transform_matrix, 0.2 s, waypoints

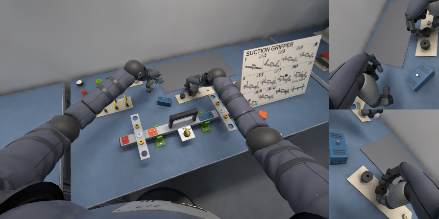R 671 -79 33, 0 0 -100, 77 63 0, 21, tips 14 28 125, 24 64 126, 6 64 125, -10 40 66, -21 39 59. L 644 117 84, 0 0 -100, -93 36 0, 21, tips 16 -21 107, 17 -72 108, 6 -43 74, -10 -40 66, -21 -39 59. Base. Head 6 57. Camera 120 7 689, 54 6 -84, 10 -99 0
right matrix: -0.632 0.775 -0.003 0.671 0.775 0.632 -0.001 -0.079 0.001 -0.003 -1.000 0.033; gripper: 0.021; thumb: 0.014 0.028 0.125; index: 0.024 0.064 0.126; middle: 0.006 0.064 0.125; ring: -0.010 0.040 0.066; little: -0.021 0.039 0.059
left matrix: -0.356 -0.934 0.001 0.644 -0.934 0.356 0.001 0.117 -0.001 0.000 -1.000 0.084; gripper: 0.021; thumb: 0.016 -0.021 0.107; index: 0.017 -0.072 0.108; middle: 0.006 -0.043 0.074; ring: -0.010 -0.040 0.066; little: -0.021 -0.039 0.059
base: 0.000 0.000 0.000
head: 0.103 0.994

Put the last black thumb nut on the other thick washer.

right gripper: 0.006; thumb: 0.016 0.037 0.121; index: 0.023 0.057 0.124; middle: 0.006 0.060 0.123; ring: -0.010 0.040 0.064; little: -0.021 0.039 0.058
left middle: 0.006 -0.043 0.073; little: -0.021 -0.039 0.058
head: 0.102 0.993
